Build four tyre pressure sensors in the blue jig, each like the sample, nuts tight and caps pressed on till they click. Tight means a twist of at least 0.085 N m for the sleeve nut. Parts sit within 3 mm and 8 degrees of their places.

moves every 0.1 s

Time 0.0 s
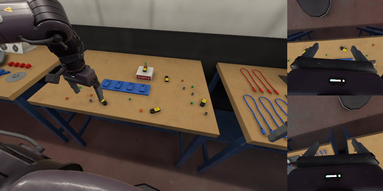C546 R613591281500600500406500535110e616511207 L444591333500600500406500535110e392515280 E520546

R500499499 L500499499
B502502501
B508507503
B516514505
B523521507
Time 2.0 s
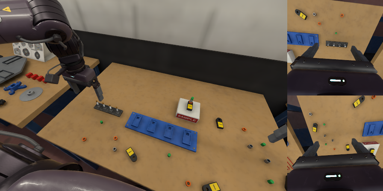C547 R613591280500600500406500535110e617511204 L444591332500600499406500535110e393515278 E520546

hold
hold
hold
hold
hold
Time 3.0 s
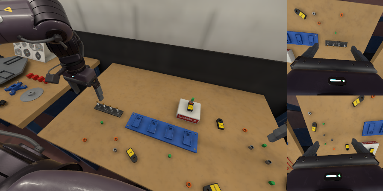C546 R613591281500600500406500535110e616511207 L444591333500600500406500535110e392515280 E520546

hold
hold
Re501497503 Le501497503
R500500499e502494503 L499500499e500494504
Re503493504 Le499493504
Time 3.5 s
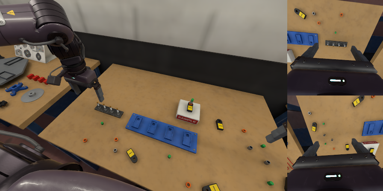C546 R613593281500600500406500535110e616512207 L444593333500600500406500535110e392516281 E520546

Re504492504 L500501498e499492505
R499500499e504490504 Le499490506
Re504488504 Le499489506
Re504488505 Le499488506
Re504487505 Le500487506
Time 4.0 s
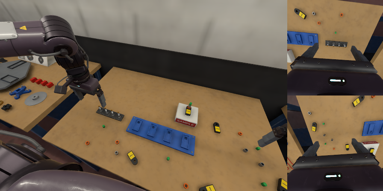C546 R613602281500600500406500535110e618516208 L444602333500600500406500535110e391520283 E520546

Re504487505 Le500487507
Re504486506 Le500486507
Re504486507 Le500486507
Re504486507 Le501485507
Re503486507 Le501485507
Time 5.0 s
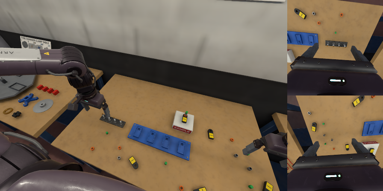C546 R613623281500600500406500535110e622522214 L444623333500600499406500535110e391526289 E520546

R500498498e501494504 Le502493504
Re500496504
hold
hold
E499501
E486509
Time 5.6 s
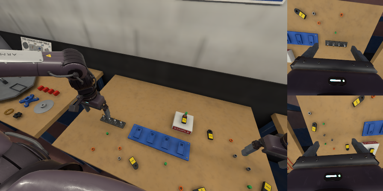C547 R613624281500600500406500535110e622522214 L444624333500600500406500535110e391526290 E520546

E461525
E435542
E424549
E436541
R500499499
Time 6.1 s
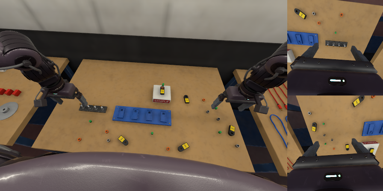C557 R593621314500600500400500506110e621518253 L416621314500600500400500506110e378522257 E503557

hold
hold
hold
hold
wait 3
L498499499
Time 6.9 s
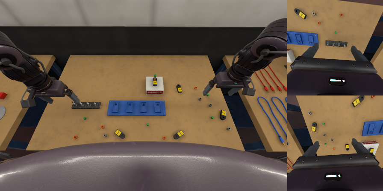C560 R588620320500600500400500500110e620517260 L411620310500600500400500500110e377521251 E500560

L495499499501501500500
L492500500
L489501500502502499500
L486502500502503499500
L483502501503504499500
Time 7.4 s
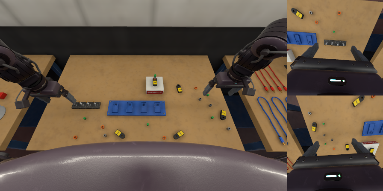C560 R588620320500600500400500500110e620517260 L406620310501600502400501504110e375525247 E500560

L482504500503505499500
L484506499502506499500e494514490
L485509499502507499500e494518492
L486512499502509498500e494522492
L489514500502511498500e494526493
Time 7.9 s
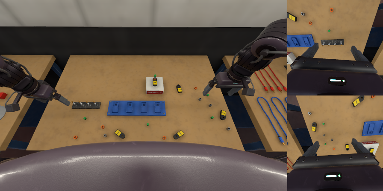C560 R588620320500600500400500500110e620517261 L398625311505600506402504517110e371534240 E500560

L494516500502513498500e495529496
L499519501502515498500e496530499
L503520503502517498500e496534504
L507520504501519498500
L512520507501522498500
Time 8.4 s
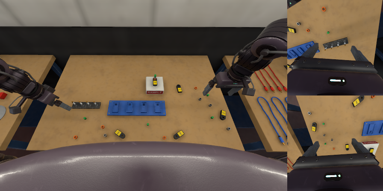C560 R588620320500600500400500500110e620517261 L398636314512599507411507546110e370549241 E500560

L514521508501523499500e502530518
L516518511502524500500e504525521
L517514513502525501500e505519523
L517512512501525502500e506516524
L516509512502524503500e507512525
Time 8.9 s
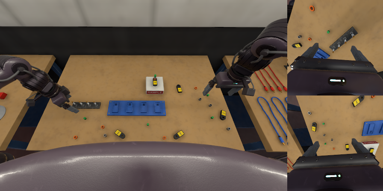C560 R588620320500600500400500500110e620517260 L406646320514599502442506581110e372561251 E500560

L514508513502524504500e508509526
L511505513501523504500e509508526
L509503512501521504500e509504525
L507501511501519505500e508500522
L505499511501517505500e508498521
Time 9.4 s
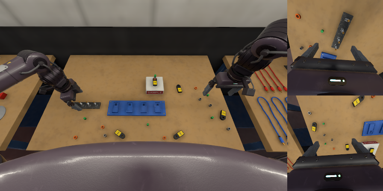C560 R588620320500600500400500500110e620517260 L412649327506600500480502598110e376563263 E500560

L503499509501514504500e507499517
L501498507501511504500e506498514
L501498504500509503500
L501498503500506502500
hold
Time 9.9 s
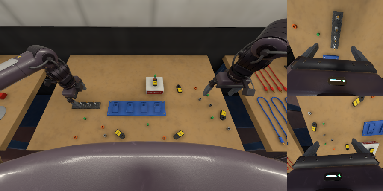C560 R588620320500600500400500500110e620517260 L412648331500600499500501600110e378562269 E500560

L500499500
hold
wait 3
L500499498
hold
L500499498
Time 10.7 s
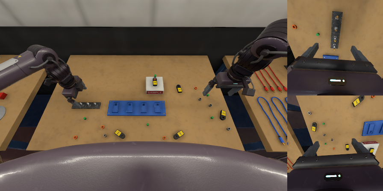C560 R588620320500600500400500500110e620517260 L412648331500600500501500600110e378562269 E500560

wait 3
R501499499
R503499499500501500500
R507498499501502500500
R511497499501503499500
R514497498501504499500e500497495
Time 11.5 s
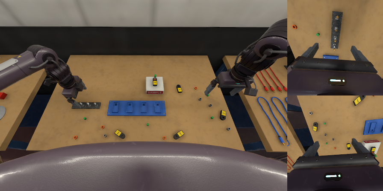C560 R591620320501600501400501503110e621518259 L412648331500600500501500600110e378562269 E500560

R518496498502504499500e501497492
R520495498502505498500e502498491
R523496497502506498500e503499490
R525496496502507498500e504500488
R526496495503508499500e503500487
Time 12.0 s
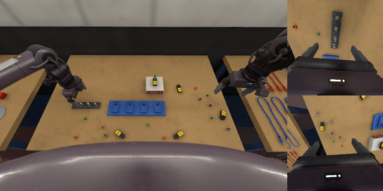C560 R602618319503600504401503514110e623518252 L412648331500600500501500600110e378562269 E500560

R527497494503508499500e504501485
R528498492502508499500e505504485
R528500490502509500500e505506485
R527502489502509500500e505507485
R525503488502509500500e505509485
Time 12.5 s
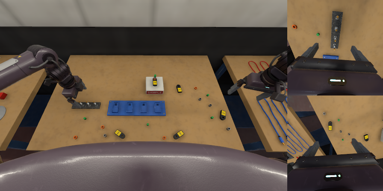C560 R617618315505600508405502530110e626520241 L412648331500600500501500600110e378562269 E500560

R523505488501509501500e505510486
R520508487501508502500e506514486
R517511487501507502500e506516487
R514513488501507502500e506519488
R510514488501507503500e506521490
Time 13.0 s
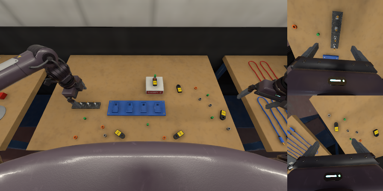C560 R628623309502600510410498544110e628527233 L412648331500600500501500600110e378562269 E500560

R506516490500505503500e506522492
R504517491500504503500e505523496
R500519492499503504500e505523497
R498518495499503503500e504522501
R496518497499502503500e503520504
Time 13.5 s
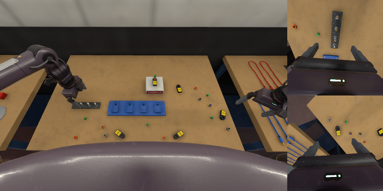C560 R630633305496600509414492551110e631538230 L412648331500600500501500600110e378562269 E500560

R494517498499500503500e503520504
R492516500499499502500e503520506
R492515501499499501500e502517510
R493514502499499501500e502515511
R493512503499498501500e501512512
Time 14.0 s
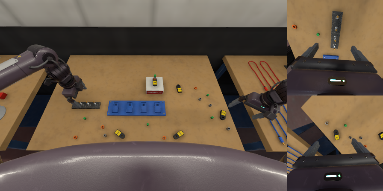C560 R626642306492599506414490551110e632547232 L412648331500600500501500600110e378562269 E500560

R493510504499497500500e500510513
R494509504498497499500e500508514
R495507504498497499500e500507514
R497506504499497498500e500505511
R499504503499497498500
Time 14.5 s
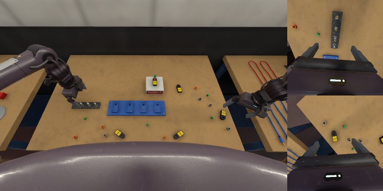C560 R624647309493600503411493546110e632551238 L412648331500600500501500600110e378562269 E500560

R499502504499497498500
R501501504499497498500
R501501504499498498500e500503509
R501500503500498497500e500502508
R502499502500498497500e500501507
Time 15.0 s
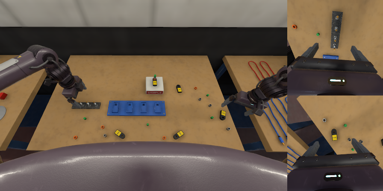C560 R624649311497600501409497542110e632553242 L412648331500600500501500600110e378562269 E500560

R502499501499498498500e500502507
R502499501e500501506
R501499501500499499500
R500499500
Re500501503
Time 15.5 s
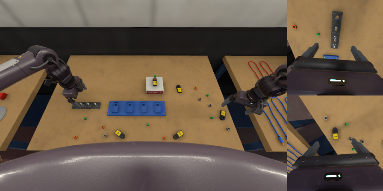C560 R625649312500600500408500539110e631553244 L412649331500600500501500600110e378562269 E500560

R500499499
hold
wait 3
R499499499
R499498498
hold
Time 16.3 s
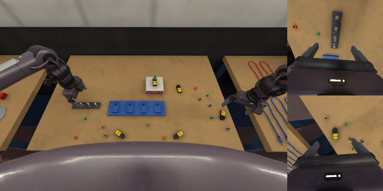C560 R625649312500600500408500539110e631553244 L412649331500600500501500600110e378562269 E500560

hold
R499499499e500501503
hold
R499501499500500500460 L500500499501500500460
R499503498500500500460 L499502499501500500460
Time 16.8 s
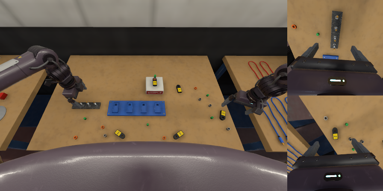C560 R625649312500600500408500539110e631553244 L412649331500600500501500600110e378562269 E500560

R499509498500500500460 L499508498500500500460e502499504
R499519499 L499516498e503500506
R500529499500500499460 L500519500500500500460e503503505
R500536499500500499460 L500520499500500500460
R499535499500500500471 L500515499500500500460
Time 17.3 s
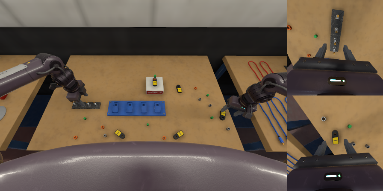C560 R625663312500600499408501539051e631556248 L412658331500600500501500600048e379563270 E500560

R499529499 L500508498500500500470
R500519498 L499503499
R500509498
R500502499
hold
hold
